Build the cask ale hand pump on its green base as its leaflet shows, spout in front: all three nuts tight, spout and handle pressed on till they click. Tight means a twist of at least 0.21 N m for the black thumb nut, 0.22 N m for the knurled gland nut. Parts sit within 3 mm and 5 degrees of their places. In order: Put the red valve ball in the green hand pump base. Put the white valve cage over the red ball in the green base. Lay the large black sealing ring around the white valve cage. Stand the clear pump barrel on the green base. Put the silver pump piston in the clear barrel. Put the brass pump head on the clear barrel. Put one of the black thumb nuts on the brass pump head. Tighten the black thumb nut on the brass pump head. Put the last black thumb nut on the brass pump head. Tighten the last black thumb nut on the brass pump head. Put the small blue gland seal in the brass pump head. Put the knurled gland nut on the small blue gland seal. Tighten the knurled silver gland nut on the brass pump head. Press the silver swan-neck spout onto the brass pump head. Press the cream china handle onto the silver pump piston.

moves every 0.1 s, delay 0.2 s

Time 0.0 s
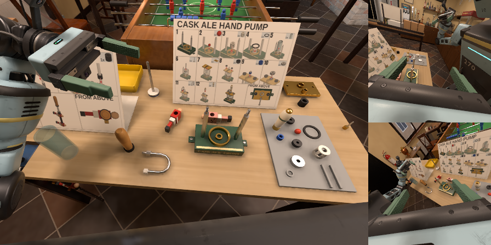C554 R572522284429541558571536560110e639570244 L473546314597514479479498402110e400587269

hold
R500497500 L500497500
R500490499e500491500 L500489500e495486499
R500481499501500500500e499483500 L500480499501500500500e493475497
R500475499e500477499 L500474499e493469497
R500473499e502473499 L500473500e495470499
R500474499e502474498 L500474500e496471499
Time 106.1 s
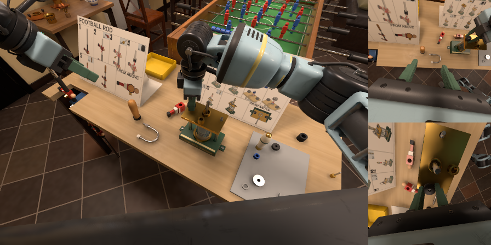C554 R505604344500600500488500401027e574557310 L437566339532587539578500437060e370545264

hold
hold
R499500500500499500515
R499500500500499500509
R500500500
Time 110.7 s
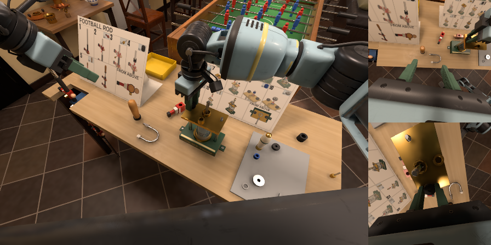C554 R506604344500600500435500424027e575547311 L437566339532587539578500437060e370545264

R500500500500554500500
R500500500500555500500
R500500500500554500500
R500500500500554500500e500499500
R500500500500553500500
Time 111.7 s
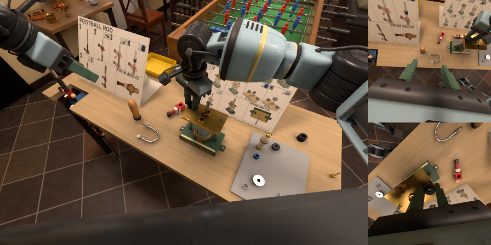C554 R505604344500600500456500590027e575550311 L437566339532587539578500437060e370545264

R501500500500554500500
R501500500500554500500
R501500500500554500500
R501500499500554500500
R501500499500554500500
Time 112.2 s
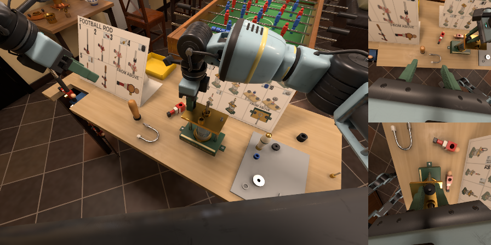C554 R505604344500600500560500580027e575552311 L437566339532587539578500437060e371545264

R500500499500554500500
R500499499500554500500
R500499499500553500500e500500500
R500500499500554500500
R500500499500555500500
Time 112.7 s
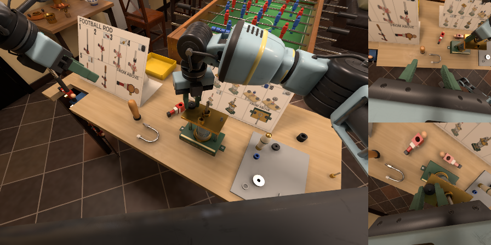C554 R505604344500600500600500493027e575553311 L437566339532587539578500437060e370545264

R500500499500555500500
R500500500500555500500
R500500501500555500500
R500500500500555501500
R500500500500553501500
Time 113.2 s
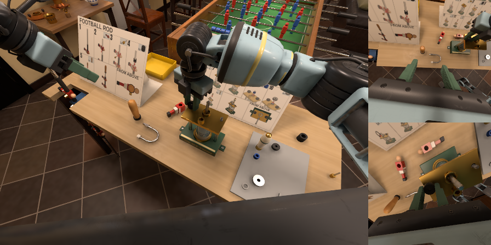C554 R505604344500600500557500418027e574555310 L437566339532587539578500437060e371545264

R500500500500538500500
R500500500500521500500
R500500500500512500500
R500500500500508500500
R500500500500505500500
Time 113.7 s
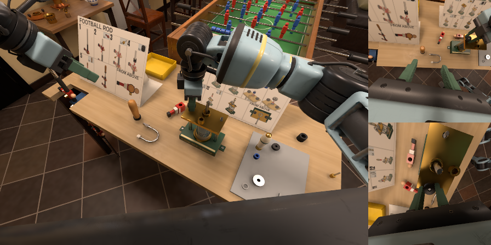C554 R505604344500600500492500400027e574557310 L437566339532587539578500437060e370545264

hold
hold
R500500500500501500514
R500500500500501500509
hold
